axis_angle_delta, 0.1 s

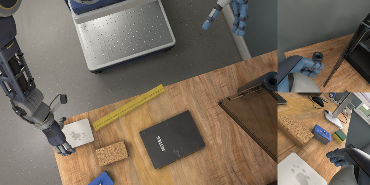R 708 -364 64, 6 17 -98, 100 -2 5, 81, tips 13 -19 99, 18 98 99, 3 99 100, -11 99 97. L 618 138 414, 73 -43 -53, -27 -89 35, 81, tips 13 10 103, 18 -89 104, 3 -89 105, -11 -90 102. Camera 787 -130 953, -16 6 -99, 32 95 0

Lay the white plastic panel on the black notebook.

right position: -0.1 -0.1 -0.4; rotation: -0.42 0.61 0.67 1.6; thumb: 0.0 0.0 0.0; index: 0.0 0.0 0.0; middle: 0.0 0.0 0.0; ring: 0.0 0.0 0.0
left position: 0.0 0.0 0.0
